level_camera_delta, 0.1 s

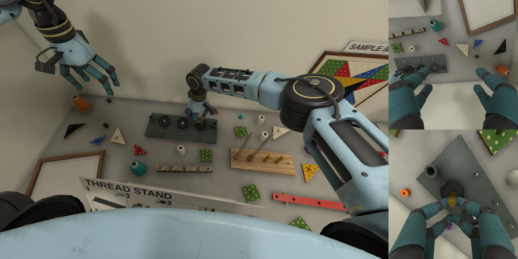R 18 556 398, 0 100 0, -72 0 -69, 5, tips 17 -11 129, 19 10 130, -19 4 131, -19 -6 130. L -280 309 337, 1 100 0, -98 1 21, 80, tips 18 48 131, 19 -48 131, -19 -49 131, -19 48 131. Base. Head 5 59. Camera 621, 0 86 51, 100 0 0

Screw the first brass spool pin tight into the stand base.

R506501501500527500495t503522488i498468478m500464471r500535472 L500500499500500500501t500500500i500500500m500500500r500500500 B500500500
